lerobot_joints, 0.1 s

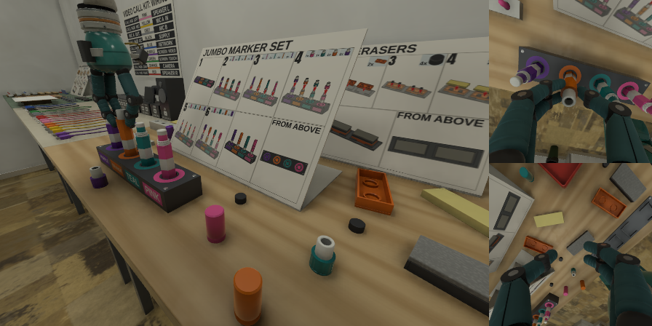R joints 129 51 -90 89 -66 87 23, 504 -74 242, 0 0 -100, -76 -65 0, 39, tips 0 -29 145, 12 28 146, -12 28 146. L joints 112 122 -106 116 -81 75 -64, 328 506 117, 0 0 -100, 21 -98 0, 16, tips 0 17 145, 12 -15 146, -12 -16 146. Torso joints 435. Base. Head 40 25. Camera 174 59 204, 70 58 -42, 64 -77 0
{"right_j1.pos": 128.7, "right_j2.pos": 50.7, "right_j3.pos": -90.0, "right_j4.pos": 89.4, "right_j5.pos": -66.0, "right_j6.pos": 86.8, "right_j7.pos": 22.8, "right_grip.pos": 31, "right_thumb_x.pos": 0.0, "right_thumb_y.pos": -28.6, "right_thumb_z.pos": 145.4, "right_index_x.pos": 11.5, "right_index_y.pos": 27.5, "right_index_z.pos": 146.3, "right_middle_x.pos": -11.5, "right_middle_y.pos": 27.8, "right_middle_z.pos": 146.3, "left_j1.pos": 112.0, "left_j2.pos": 122.2, "left_j3.pos": -106.0, "left_j4.pos": 116.4, "left_j5.pos": -80.5, "left_j6.pos": 75.0, "left_j7.pos": -63.8, "left_grip.pos": 12, "left_thumb_x.pos": 0.0, "left_thumb_y.pos": 17.0, "left_thumb_z.pos": 144.9, "left_index_x.pos": 11.5, "left_index_y.pos": -15.2, "left_index_z.pos": 145.6, "left_middle_x.pos": -11.5, "left_middle_y.pos": -16.4, "left_middle_z.pos": 146.3, "t1.pos": 434.5, "forward.pos": 0.0, "left.pos": 0.0, "turn_left.pos": 0.0, "pan.pos": 39.9, "tilt.pos": 24.6}

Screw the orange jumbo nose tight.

{"right_j1.pos": 128.7, "right_j2.pos": 50.7, "right_j3.pos": -90.1, "right_j4.pos": 89.3, "right_j5.pos": -66.0, "right_j6.pos": 86.8, "right_j7.pos": 22.8, "right_grip.pos": 31, "right_thumb_x.pos": 0.0, "right_thumb_y.pos": -28.2, "right_thumb_z.pos": 145.3, "right_index_x.pos": 11.5, "right_index_y.pos": 27.1, "right_index_z.pos": 146.2, "right_middle_x.pos": -11.5, "right_middle_y.pos": 28.0, "right_middle_z.pos": 146.2, "left_j1.pos": 115.1, "left_j2.pos": 122.4, "left_j3.pos": -108.7, "left_j4.pos": 116.5, "left_j5.pos": -81.3, "left_j6.pos": 75.6, "left_j7.pos": -81.5, "left_grip.pos": 1, "left_thumb_x.pos": 0.0, "left_thumb_y.pos": 7.0, "left_thumb_z.pos": 140.9, "left_index_x.pos": 11.5, "left_index_y.pos": -9.2, "left_index_z.pos": 143.6, "left_middle_x.pos": -11.5, "left_middle_y.pos": -7.4, "left_middle_z.pos": 143.3, "t1.pos": 434.7, "forward.pos": 0.0, "left.pos": 0.3, "turn_left.pos": 0.0, "pan.pos": 39.8, "tilt.pos": 24.6}
